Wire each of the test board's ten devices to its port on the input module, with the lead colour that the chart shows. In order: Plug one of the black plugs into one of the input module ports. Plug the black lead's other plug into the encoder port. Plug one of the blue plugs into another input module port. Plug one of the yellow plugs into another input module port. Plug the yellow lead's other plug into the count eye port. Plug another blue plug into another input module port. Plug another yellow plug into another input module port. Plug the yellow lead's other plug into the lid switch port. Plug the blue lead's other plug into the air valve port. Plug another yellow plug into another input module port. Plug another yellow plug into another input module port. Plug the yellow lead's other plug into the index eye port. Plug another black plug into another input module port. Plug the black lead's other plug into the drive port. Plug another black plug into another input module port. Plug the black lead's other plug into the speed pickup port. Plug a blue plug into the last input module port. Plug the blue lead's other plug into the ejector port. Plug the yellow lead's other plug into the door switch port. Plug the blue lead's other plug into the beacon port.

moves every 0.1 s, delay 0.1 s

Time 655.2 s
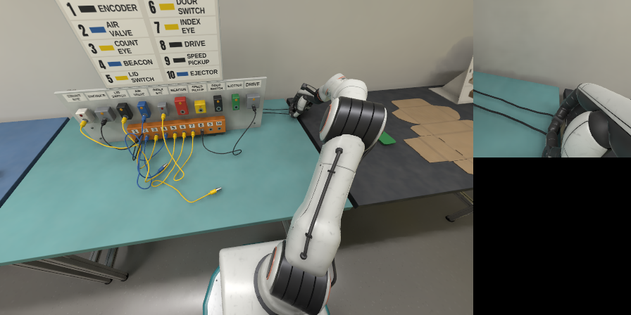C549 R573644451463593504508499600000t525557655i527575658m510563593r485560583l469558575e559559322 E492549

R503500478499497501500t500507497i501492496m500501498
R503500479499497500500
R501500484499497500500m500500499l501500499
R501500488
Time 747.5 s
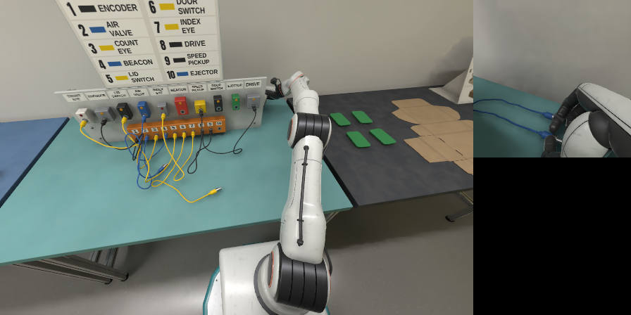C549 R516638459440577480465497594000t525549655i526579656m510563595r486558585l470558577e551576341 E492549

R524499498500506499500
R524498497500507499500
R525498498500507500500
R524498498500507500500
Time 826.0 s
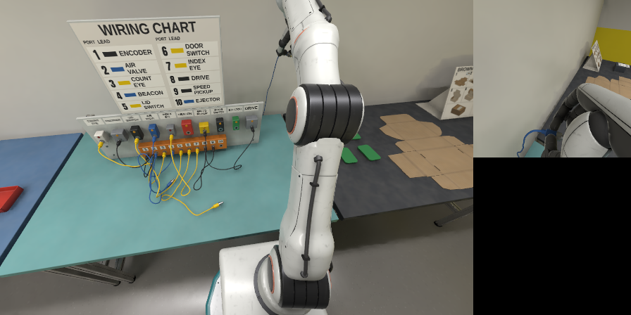C548 R551567456477586545594507534000t525551654i526581657m510564588r486561579l469559572e533543313 E492549

R500493499e500493500
R501494499
R501493499e500493500
R500494499
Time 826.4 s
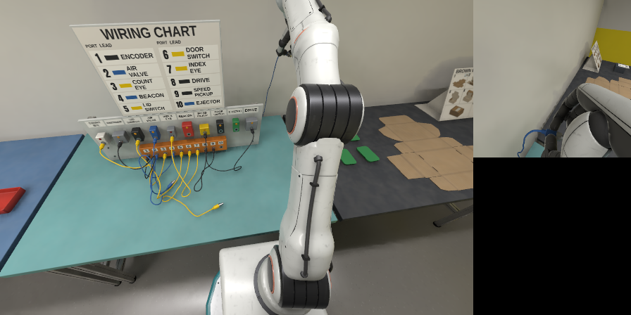C549 R554570454477586545594507534000t525551654i526581657m510564588r486561579l469559572e536545311 E492549

R500493499e500493500
R500494498
R500492498e500493500
R500493499
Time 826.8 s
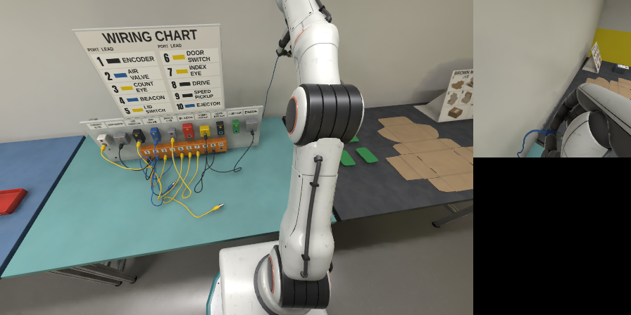C548 R551569457477586545594507535000t525551654i526581657m510564588r486561579l469559572e535544313 E492549

R500493499e500493500
R500494499
R501493498e500493500
R501494498
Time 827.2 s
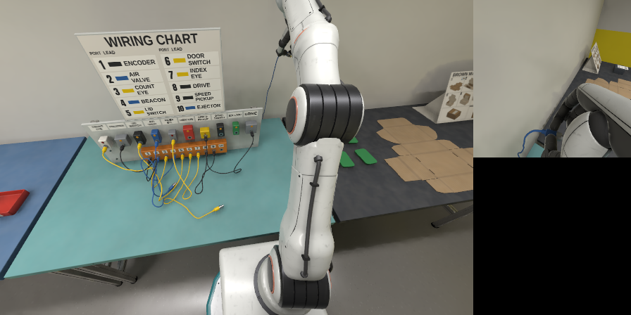C550 R553573450477586546594507533000t525551654i526581657m510564588r486561579l469559572e534548307 E492549

R500493499e500493500
R500494499
R500493499e500494500
R500494498
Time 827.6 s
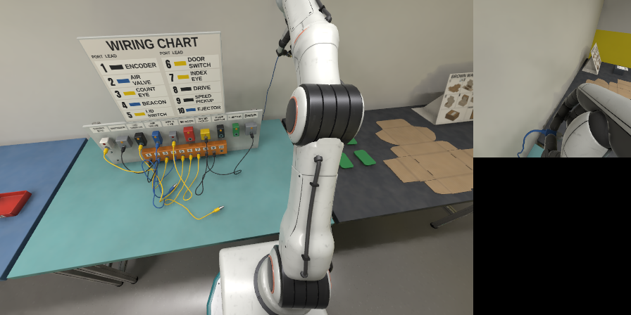C549 R552567457477586546594507533000t525551654i526581657m510564588r486561579l469559572e533542314 E492549

R500493498e500494500
R500494499e500494500
R500493499
R501494499e500495501
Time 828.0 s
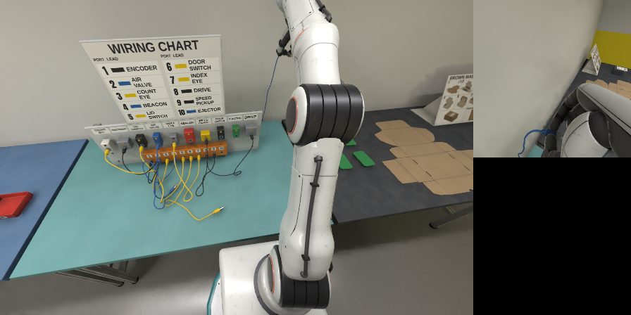C549 R553570453477586546594507534000t525551654i526581657m510564588r486561579l469559572e535545310 E492549

R501494499
R500494498e500493500
R500494498
R500493499e500494500
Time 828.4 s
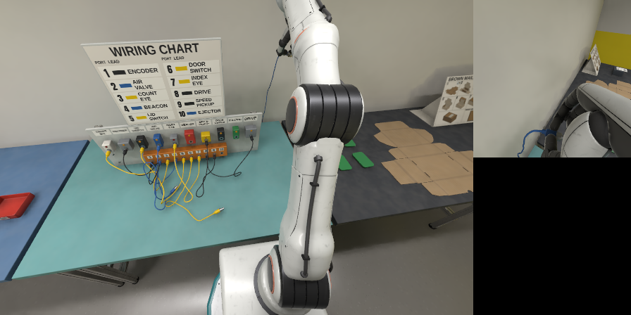C549 R549568458477586545594507533000t525551654i526581657m510564588r486561579l469559572e531543315 E492549

R500494499
R500494499e500494500
R500494498
R501493498e500494500
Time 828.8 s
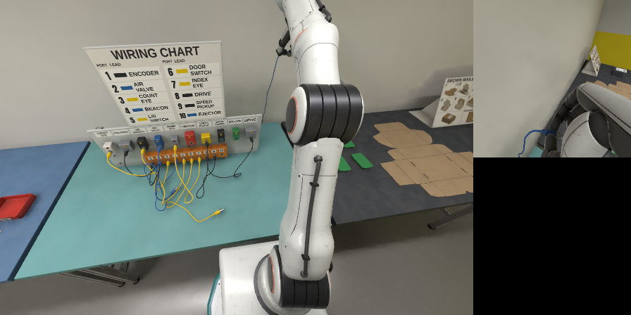C549 R553568455477586545594507534000t525551654i526581657m510564588r486561579l469559572e536543311 E492549

R501494499
R500494499e500494500
R500495499
R500494498e500494500
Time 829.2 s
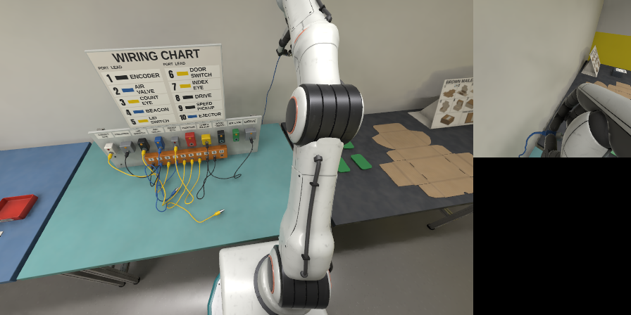C549 R553568455477586546594507533000t525552654i526581656m510564588r486561579l469559572e534543312 E492549

R500495498
R500494499e500495500
R500495499
R500494499e500495500
